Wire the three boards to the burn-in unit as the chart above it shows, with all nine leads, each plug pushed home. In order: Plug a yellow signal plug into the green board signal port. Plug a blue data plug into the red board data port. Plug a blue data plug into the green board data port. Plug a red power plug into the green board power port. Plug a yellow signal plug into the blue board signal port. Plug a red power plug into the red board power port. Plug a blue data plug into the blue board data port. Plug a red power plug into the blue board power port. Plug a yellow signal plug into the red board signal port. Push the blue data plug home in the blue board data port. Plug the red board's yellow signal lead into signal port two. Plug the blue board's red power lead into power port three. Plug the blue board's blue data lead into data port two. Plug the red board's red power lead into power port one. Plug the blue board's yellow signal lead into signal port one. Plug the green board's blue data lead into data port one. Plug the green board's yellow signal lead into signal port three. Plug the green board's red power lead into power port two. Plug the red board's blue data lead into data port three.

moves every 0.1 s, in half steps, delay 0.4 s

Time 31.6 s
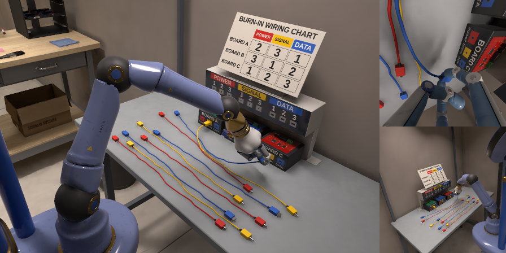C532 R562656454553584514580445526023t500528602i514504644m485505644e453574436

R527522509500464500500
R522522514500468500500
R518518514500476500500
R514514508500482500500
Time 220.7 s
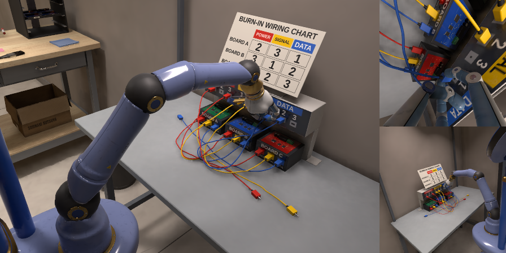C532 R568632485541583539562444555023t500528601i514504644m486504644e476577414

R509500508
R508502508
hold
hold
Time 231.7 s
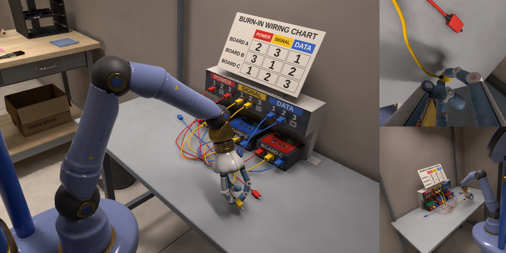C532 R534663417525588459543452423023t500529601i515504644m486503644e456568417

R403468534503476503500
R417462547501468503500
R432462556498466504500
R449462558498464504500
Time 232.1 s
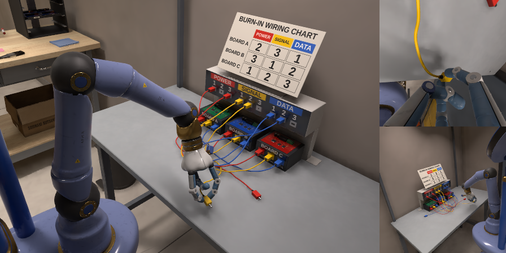C532 R508660418525590463548456425023t500529601i515504644m486503644e435561401

R466460559501462503500
R484462558502462501500
R499464558501462498500
R519464558501462498500
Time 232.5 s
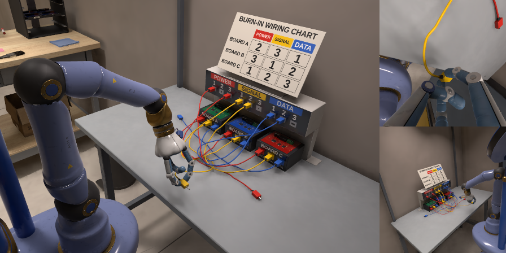C532 R494653427532590470564456437023t500529601i515504644m486503644e427561392

R535466554502462496500
R551468553502462496500
R562470553501462494500
R569470552501462494500
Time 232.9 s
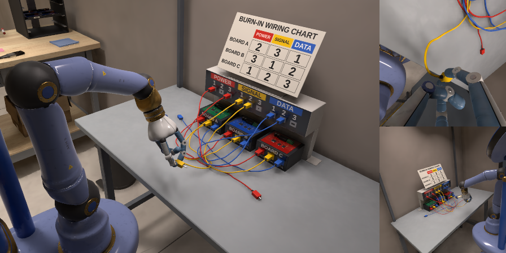C532 R492644442540590482580456460023t500528602i515504644m486503644e425561389

R569468552502462494500
R571468552503462493500
R572470551503462493500
R572470551503462493500
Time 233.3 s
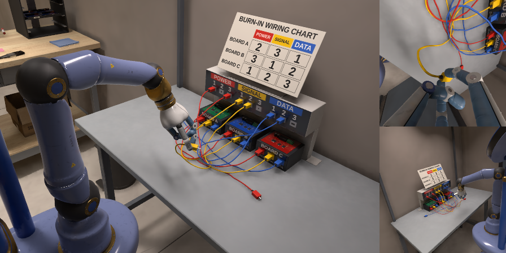C532 R505637453546588494587453483023t500529601i515504644m486503644e429561394

R574472551502462494500
R573478553502462494500
R573486553503462493500
R571494552503462493500
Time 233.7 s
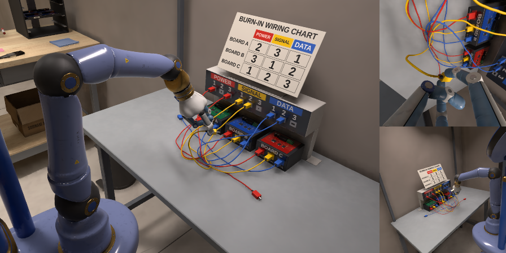C532 R518631464549587507587451504023t500529601i515504644m486503644e433561400

R567502551502464494500
R564512549502466494500
R558516547504468495500
R552518542504472495500
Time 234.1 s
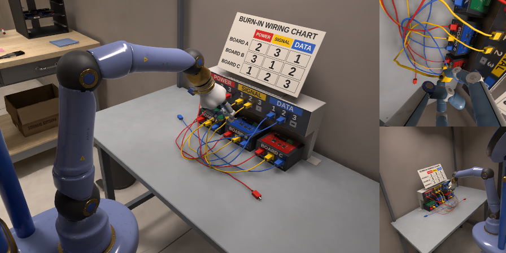C532 R533627476548585522581448527023t500529602i515504644m486504644e441563409

R547516538503476497500
R538514529502480496500
R528512521501486498500
R518506514503490499500
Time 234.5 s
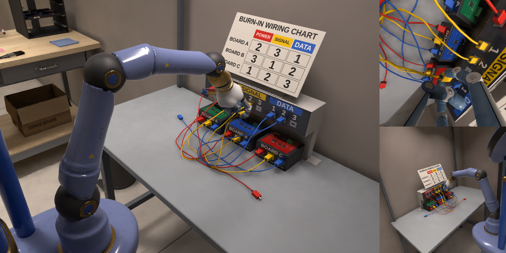C532 R547630488543583535569445547023t500529601i515504644m486504644e454568419

R511504509503494499500
R507502503
hold
hold
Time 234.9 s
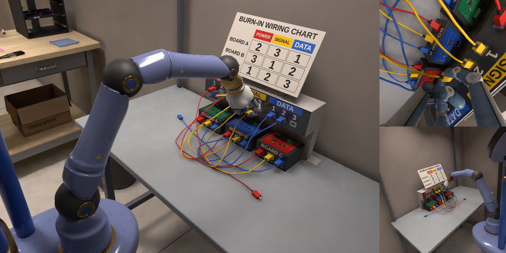C532 R554632493539583540563444554023t500528602i515504644m486503644e462572423

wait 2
R504498506499496502500
R509496510497494503500
R514496513497496503500
R514496513497498503500
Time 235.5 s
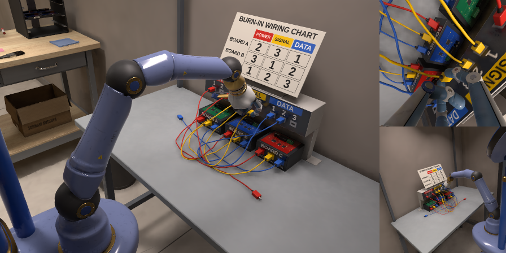C532 R555633494540582541562443554023t500529601i515504644m486503644e463572423

R513498510
R509498508
R509498508
R510500511
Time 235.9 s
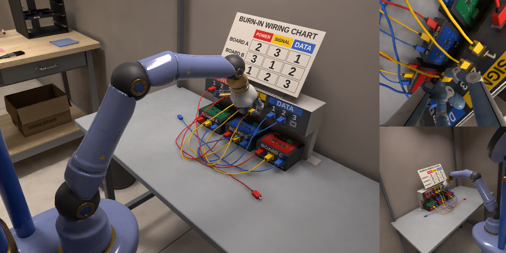C532 R556632495537583541561445557023t500528602i515504644m486503644e466574425

R514502513
R517500516
R519502517
R518502519
